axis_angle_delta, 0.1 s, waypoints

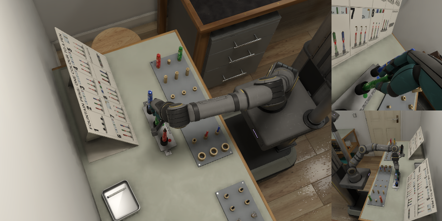R 563 -23 965, 0 0 -100, 11 -99 0, 12, tips 13 27 104, 19 49 105, 3 54 105. Base. Camera 776 476 2148, -19 -39 -90, -92 38 3

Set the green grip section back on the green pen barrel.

position: 0.0 0.1 -0.1; rotation: -0.01 0.02 1.00 18.0; gripper: 2.1; thumb: -0.1 -0.4 0.0; index: 0.0 0.9 -0.1; middle: 0.0 0.1 0.0
base: 0.0 0.1 0.0
